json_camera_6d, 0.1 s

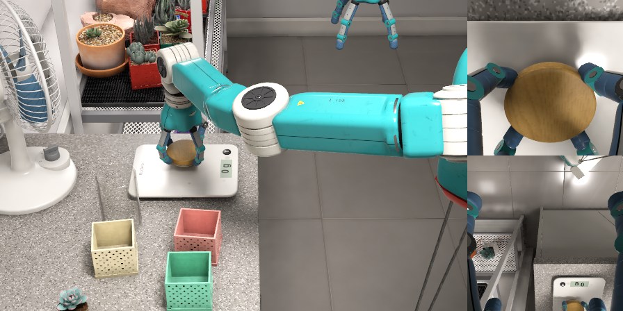R 257 -247 1537, 2 79 61, -72 44 -54, 126, tips 0 -73 123, 72 0 123, 0 72 123, -72 0 123. L -106 -9 1608, -1 78 62, 72 -43 55, 68, tips 0 45 123, 39 0 123, 0 -36 123, -41 0 123. Camera 1029, -2 -79 -61
{"right": {"position": [0.257, -0.247, 1.537], "rotation": [0.697, 0.430, -0.575, -0.717, 0.437, -0.543], "gripper": 0.126, "thumb": [0.000, -0.073, 0.123], "index": [0.072, 0.000, 0.123], "middle": [0.000, 0.072, 0.123], "ring": [-0.072, 0.000, 0.123]}, "left": {"position": [-0.106, -0.009, 1.608], "rotation": [-0.695, -0.453, 0.558, 0.719, -0.429, 0.547], "gripper": 0.068, "thumb": [0.000, 0.045, 0.123], "index": [0.039, 0.000, 0.123], "middle": [0.000, -0.036, 0.123], "ring": [-0.041, 0.000, 0.123]}}

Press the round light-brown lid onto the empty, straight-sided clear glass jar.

{"right": {"position": [0.257, -0.247, 1.537], "rotation": [0.697, 0.431, -0.574, -0.717, 0.437, -0.543], "gripper": 0.126, "thumb": [0.000, -0.073, 0.123], "index": [0.072, 0.000, 0.123], "middle": [0.000, 0.072, 0.123], "ring": [-0.072, 0.000, 0.123]}, "left": {"position": [-0.104, -0.037, 1.582], "rotation": [-0.695, -0.452, 0.559, 0.719, -0.429, 0.547], "gripper": 0.053, "thumb": [0.000, 0.009, 0.110], "index": [-0.005, 0.000, 0.100], "middle": [0.000, 0.006, 0.100], "ring": [0.006, 0.000, 0.100]}}
